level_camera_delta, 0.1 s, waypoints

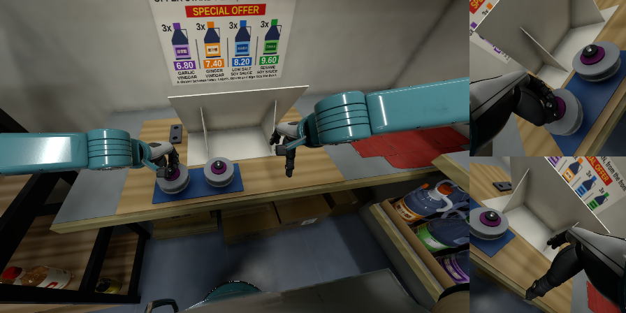R 129 353 312, 0 100 0, -16 0 99, 96, tips 15 -12 123, 24 105 125, 6 106 125. L -199 424 314, 0 100 -1, -14 -1 -99, 24, tips 15 -27 124, 25 -65 125, 6 -66 125. Base. Camera 527, 0 75 66, 100 0 0

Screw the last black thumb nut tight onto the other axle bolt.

R500501500500501500500t500500501i500500500m501499501 L499500499500545499486t501484496i498509497m500507497 B500500500
